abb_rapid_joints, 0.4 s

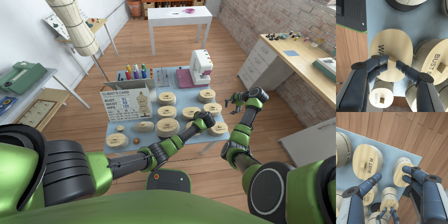R joints 26 24 86 34 -89 125, 612 -410 212, 0 0 -100, -82 -58 0, 44, tips 0 -31 146, 12 30 147, -12 30 147. L joints -50 24 72 -36 -78 -115, 496 -170 126, 0 0 -100, 97 24 1, 12, tips 0 14 144, 12 -15 146, -12 -14 146. Torso joints 675. Base. Camera 103 4 926, 52 5 -85, 9 -100 0
T_ROB_R: MoveAbsJ [25.8,24.4,86.3,34.2,-88.7,124.9], vmax, fine, tool0;
T_ROB_R: g_MoveTo 44.1;
T_ROB_R: Set_thumb [0.0,-31.2,145.5];
T_ROB_R: Set_index [11.5,30.0,146.6];
T_ROB_R: Set_middle [-11.5,30.0,146.6];
T_ROB_L: MoveAbsJ [-49.8,24.2,72.2,-36.4,-78.2,-114.7], vmax, fine, tool0;
T_ROB_L: g_MoveTo 11.6;
T_ROB_L: Set_thumb [0.0,14.3,143.8];
T_ROB_L: Set_index [11.5,-14.6,145.8];
T_ROB_L: Set_middle [-11.5,-14.2,145.9];
Set_torso [675.3];
Set_base [0.0,0.0,0.0];

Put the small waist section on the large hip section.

T_ROB_R: MoveAbsJ [25.8,24.4,86.4,34.2,-88.7,124.9], vmax, fine, tool0;
T_ROB_R: g_MoveTo 44.5;
T_ROB_R: Set_thumb [0.0,-31.8,146.0];
T_ROB_R: Set_index [11.5,30.3,146.7];
T_ROB_R: Set_middle [-11.5,30.3,146.7];
T_ROB_L: MoveAbsJ [-49.8,24.0,77.2,-35.9,-82.1,-117.6], vmax, fine, tool0;
T_ROB_L: g_MoveTo 0.0;
T_ROB_L: Set_thumb [0.0,-10.6,130.8];
T_ROB_L: Set_index [11.5,6.1,136.3];
T_ROB_L: Set_middle [-11.5,6.6,136.3];
Set_base [-0.2,0.1,0.0];
